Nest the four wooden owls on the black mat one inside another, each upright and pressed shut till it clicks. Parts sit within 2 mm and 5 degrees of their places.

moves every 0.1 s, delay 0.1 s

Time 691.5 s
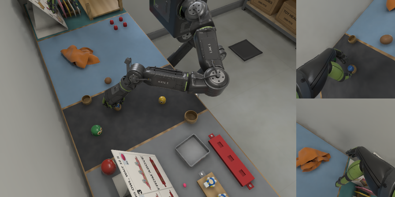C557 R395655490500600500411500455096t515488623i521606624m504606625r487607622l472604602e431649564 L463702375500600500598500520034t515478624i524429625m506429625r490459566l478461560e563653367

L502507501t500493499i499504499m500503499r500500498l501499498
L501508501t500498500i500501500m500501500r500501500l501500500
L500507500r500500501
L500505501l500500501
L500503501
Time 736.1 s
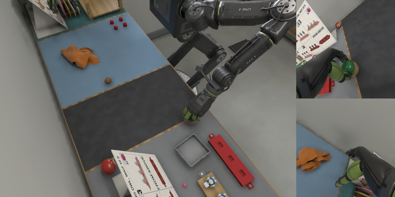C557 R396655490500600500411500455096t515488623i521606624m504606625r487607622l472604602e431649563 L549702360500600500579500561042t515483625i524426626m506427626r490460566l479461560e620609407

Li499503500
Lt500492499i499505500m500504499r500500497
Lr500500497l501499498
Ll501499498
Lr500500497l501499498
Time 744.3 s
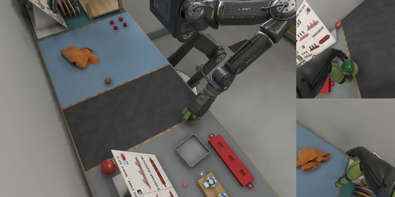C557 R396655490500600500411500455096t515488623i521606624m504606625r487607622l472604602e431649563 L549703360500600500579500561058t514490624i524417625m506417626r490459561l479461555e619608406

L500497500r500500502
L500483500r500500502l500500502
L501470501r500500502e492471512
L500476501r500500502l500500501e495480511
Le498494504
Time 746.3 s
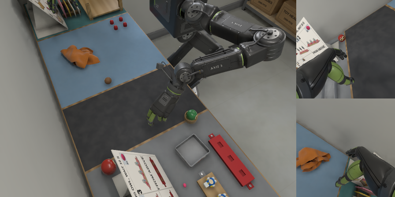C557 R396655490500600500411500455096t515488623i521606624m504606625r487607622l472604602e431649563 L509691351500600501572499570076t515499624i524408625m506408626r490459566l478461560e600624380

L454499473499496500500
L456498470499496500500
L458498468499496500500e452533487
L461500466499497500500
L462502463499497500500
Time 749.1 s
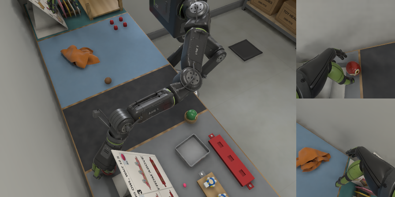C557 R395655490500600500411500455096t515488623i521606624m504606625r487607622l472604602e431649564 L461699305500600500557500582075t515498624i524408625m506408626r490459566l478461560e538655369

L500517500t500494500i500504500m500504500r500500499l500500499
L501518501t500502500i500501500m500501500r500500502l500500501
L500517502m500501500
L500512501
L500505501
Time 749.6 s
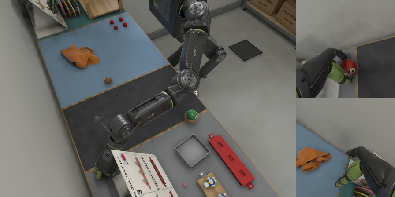C557 R395655490500600500411500455096t515488623i521606624m504606625r487607622l472604602e431649564 L461709305500600500557500582069t515495624i524411625m506411625r490460566l479461559e537659370

L500501501
hold
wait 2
Lt500495500i500505500m500505500
hold
Lm500505500
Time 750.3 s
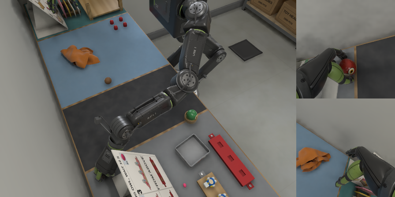C557 R395655490500600500411500455096t515488623i521606624m504606625r487607622l472604602e431649564 L461710305500600500557500582069t515495624i524412625m506412625r490460566l479461560e536660371

Lt500496500i500505500m500505500
Lt500496500i500505500m500505500
Lt500496500i500505500m500505500
Lt499496500i500505500m500505500
Lt499500500i500501500m501500500
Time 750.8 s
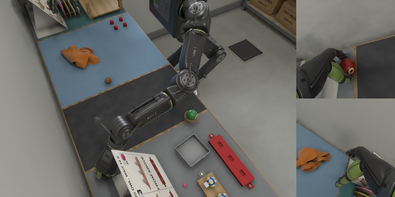C557 R395655490500600500411500455096t515488623i521606624m504606625r487607622l472604602e431649564 L461710305500600500557500582055t515489624i524419626m506420625r490460566l479461560e536660371

Lt500492499i500503499m500503499r500500499l500500499
Lt501484498i499506499m500506498r500500497l500500497
Lt502478497i499509499m499510498
Lt502480497i499510499r500500497l501500497
Lt502479497i499512499m500511498r499500497l501499498
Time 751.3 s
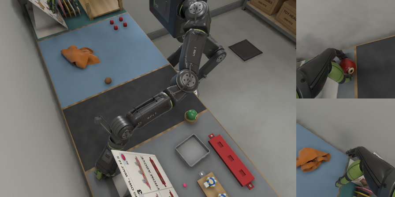C557 R395655490500600500411500455096t515488623i521606624m504606625r487607622l472604602e431649564 L461710305500600500557500582051t515487624i524420625m506421625r491460564l479461557e536660371

Ll501499498
Lr500500497l500500498
Lt501479497l500500498
L501495501r500499497l500500498
L501488502
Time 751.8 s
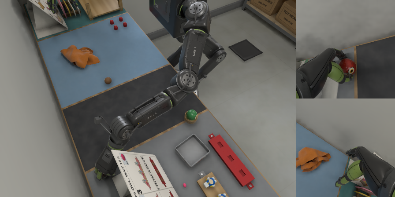C557 R395655490500600500411500455096t515488623i521606624m504606625r487607622l472604602e431649564 L461710305500600500557500582051t516487624i524421625m506422625r490460560l479460554e536660371

L500477502r500499497l500499498
L500468503
L500471504
L501484503r499499499l500499499
hold
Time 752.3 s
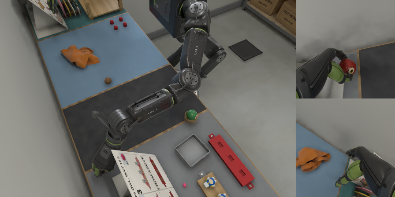C557 R395655490500600500411500455096t515488623i521606624m504606625r487607622l472604602e431649564 L461699305500600500557500582051t516487624i524421625m506422625r490459557l479459551e537656369

hold
L500498501
hold
hold
L500498501
hold
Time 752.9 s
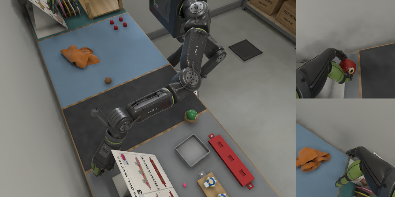C557 R395655490500600500411500455096t515488623i521606624m504606625r487607622l472604602e431649564 L461698305500600500557500582051t516487624i524421625m506422625r490458556l478458551e537656369

hold
hold
L503494507500501500500
L506489514500502500500e516496496
L514488525500503500500
L522489536500503500500
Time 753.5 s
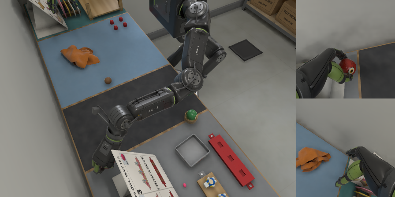C557 R395655490500600500411500455096t515488623i521606624m504606625r487607622l472604602e431649564 L461696308500600500559500581051t516487624i524421625m506422625r490458556l478458551e540655368

L529490542500504500500
L533490543501504500500
L535492542501504500500
L536493541501504500500
L540493537501504500500
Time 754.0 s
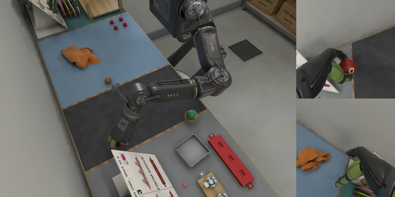C557 R396655490500600500411500455096t515488623i521606624m504606625r487607622l472604602e431649564 L476691329500600499564501577051t516487624i524421625m506422625r490458556l478458551e567651367

L545493534501504500500
L548494532501504500500
L549496530501504500500e547455522
L550495528501504500500e544454529
L550494526501504500500e541454534
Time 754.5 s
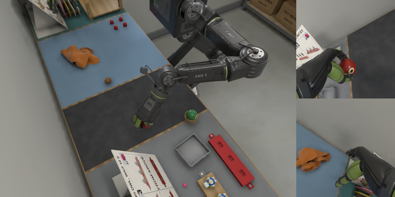C557 R396655490500600500411500455096t515488623i521606624m504606625r487607622l472604602e431649564 L500689347500600499570501572051t516487624i524421625m506422625r490458556l478458551e593631374

L551495524501504499500e537456540
L552495520501504500500e534460545
L552498516501504500500
L552498512500504500500
L551502508500504500500
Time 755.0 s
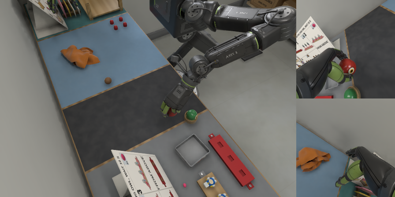C557 R396655490500600500411500455096t515488623i521606624m504606625r487607622l472604602e431649563 L527687359500600500575500567051t516487624i524421625m506422625r490458556l478458551e613609397

L546504504501504500500e510478535
L532506501501503500500
L519507499500503500500
L509506499500502499500
L502503500
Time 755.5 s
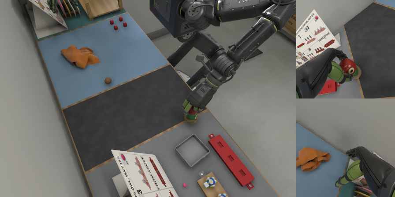C557 R396655490500600500411500455096t515488623i521606624m504606625r487607622l472604602e431649563 L548690361499600500579501562051t516487624i524421625m506422625r490458556l478458551e619601413

hold
hold
L499499500
hold
hold
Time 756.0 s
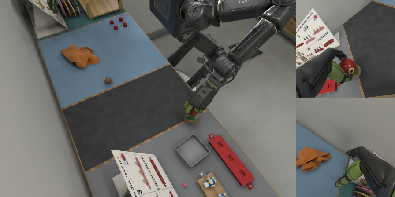C557 R396655490500600500411500455096t515488623i521606624m504606625r487607622l472604602e431649563 L549691361500600500579500561051t516487624i524421625m506422625r490458556l478458551e619601412

hold
hold
hold
L500500500
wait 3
L501504500
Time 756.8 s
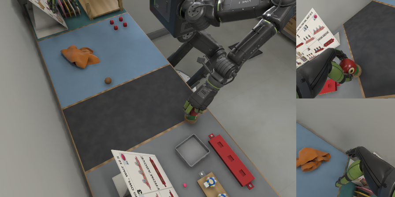C557 R396655490500600500411500455096t515488623i521606624m504606625r487607622l472604602e431649563 L549691361500600500579500561051t516487624i524421625m506422625r490458556l478458551e619601412

L502509499
L501513499
L500516500
L500516500
L499515501
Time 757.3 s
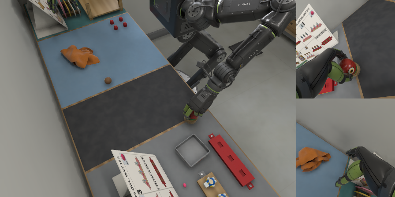C557 R396655490500600500411500455096t515488623i521606624m504606625r487607622l472604602e431649563 L549698360500600500579500561051t516487624i524421625m506422625r490458556l478458551e617602409

L500512501
L500509501
L500507500
L500506501
L500501501
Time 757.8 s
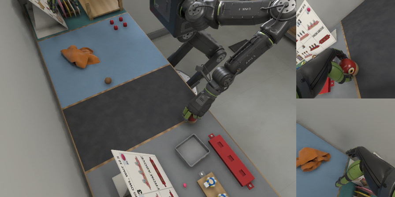C557 R396655491500600500411500455096t515488623i521606624m504606625r487607622l472604602e431649563 L549703360499600500579501561050t515487624i524422625m506422625r490458556l478458551e619608406

L500496501
L500488501
L499481501
L499484502
L499492502
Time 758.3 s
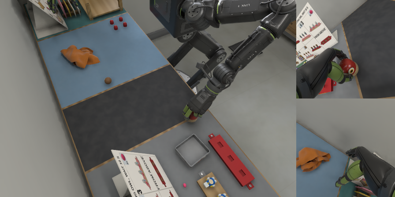C557 R396655490500600500411500455096t515488623i521606624m504606625r487607622l472604602e431649563 L549698360500600500579500561051t515487624i524421625m506422625r490458556l478458551e617603407

hold
hold
L500499500
hold
hold
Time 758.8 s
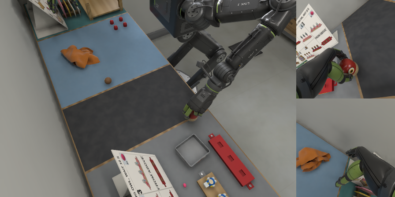C557 R396655490500600500411500455096t515488623i521606624m504606625r487607622l472604602e431649563 L549697361500600500579500561051t515487624i524421625m506422625r490458556l478458551e616601408

L495505509t502480497i499510498m500509498r500499499
L491510516t502483498i499509499m500508499
L492512514t502485498i499508499m500507499
L495510508t501486499m500506499
L497507504t501487499i499507500
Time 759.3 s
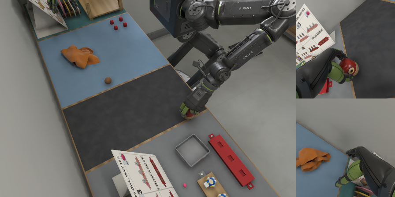C557 R396655490500600500411500455096t515488623i521606624m504606625r487607622l472604602e431649563 L546702365500600500579500561051t516487624i524421625m506422626r490457556l478458551e620608408

L499504501t500487499
Lt500487499i499506499m500505499
Lt500488499
hold
hold
Lm500504499e503506501
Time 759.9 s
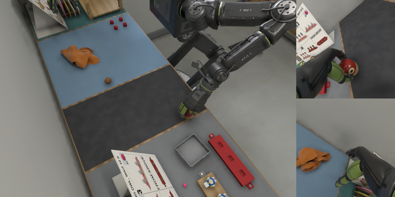C557 R396655490500600500411500455096t515488623i521606624m504606625r487607622l472604602e431649563 L546703366500600500579500561051t516488624i524421625m506422625r490457556l478458551e621612407

Le507513504
Le510519506
Le510522507
Le510523507
Le509523508
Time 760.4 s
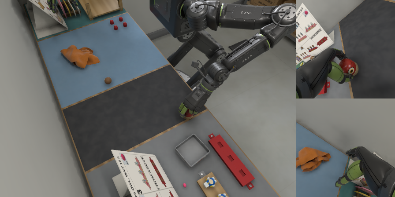C557 R396655490500600500411500455096t515488623i521606624m504606625r487607622l472604602e431649563 L546703366500600500579500561051t516488624i524421625m506422625r490457556l478458551e625618410

hold
Le503508502
hold
hold
hold
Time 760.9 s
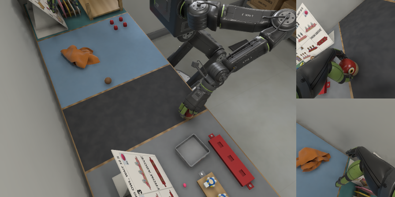C557 R396655490500600500411500455096t515488623i521606624m504606625r487607622l472604602e431648564 L546703366500600500579500561051t516488624i524421625m506422625r490457556l478458551e627625412

Lt500489499i499505500
L500500500t500495500i500503500m500502500
Lt500501500i500499500m500499500
L500499500t500503500i500498500m500498500
L500498500t500504500i500496500m500496500
L500492500t500511500i500488500m500487500r500502502l500501502
L500485501i500487500m500487500r500501504l500501503
L500480501i500491500r500503505l501503504
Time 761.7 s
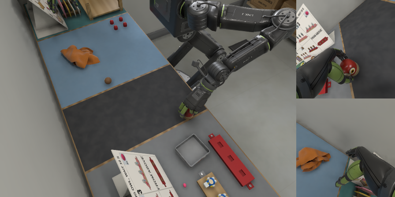C557 R396655490500600500411500455096t515488623i521606624m504606625r487607622l472604602e431648564 L546701366500600500579500561068t515496625i524412625m506413625r490458557l478459552e627624412

L502475499r500501506l501501505
L509465495r500500504e504488517
L517455491r500500504l500500503e506490524
L521453490e507496524
L520458490r500500502l500500502
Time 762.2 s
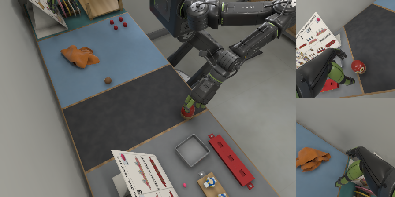C557 R396655490500600500411500455096t515488623i521606624m504606625r487607622l472604602e431649564 L551683363500600500579500561079t515501624i524407625m506407625r490460564l479461557e629618420

L515467491r500500502
L509479493
L504489496
hold
hold
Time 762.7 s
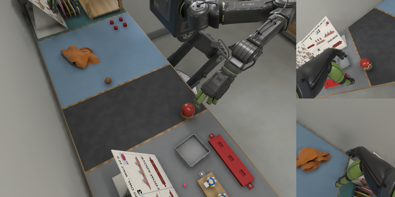C557 R396655490500600500411500455096t515488623i521606624m504606625r487607622l472604602e431649564 L557670359500600500579500561079t515501624i524407625m506407625r490460566l478460559e631618426

hold
hold
hold
L499500500
hold
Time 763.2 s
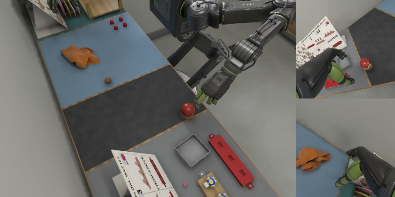C557 R396655490500600500411500455096t515488623i521606624m504606625r487607622l472604602e431649564 L557670359500600500579500561079t515501624i524407625m506407625r490460566l478460559e631618426

hold
hold
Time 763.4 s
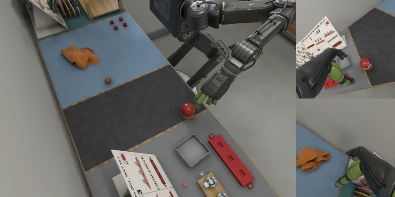C557 R396655490500600500411500455096t515488623i521606624m504606625r487607622l472604602e431649564 L557671359500600500579500561079t515501624i524407625m506407625r490460566l478460559e631618425

hold
hold
hold
hold
hold
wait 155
done
